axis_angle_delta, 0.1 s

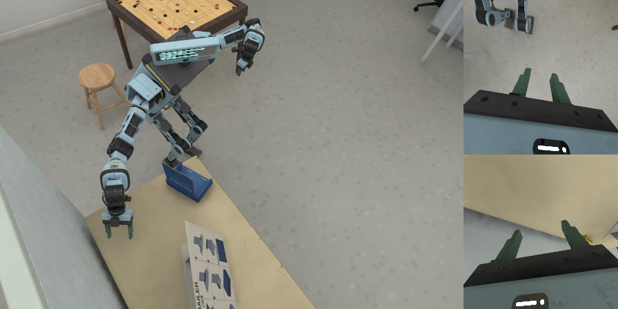R 479 -852 933, 29 -44 -85, 84 55 0, 80. L 346 272 965, -24 0 -97, 0 100 0, 40. Base. Camera 1080 -975 2251, -29 47 -83, 82 57 4

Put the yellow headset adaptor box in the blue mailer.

right position: 0.0 0.0 0.0
left position: 0.0 0.0 0.0; rotation: -0.47 0.31 -0.83 0.1
base: -2.4 -3.4 3.4
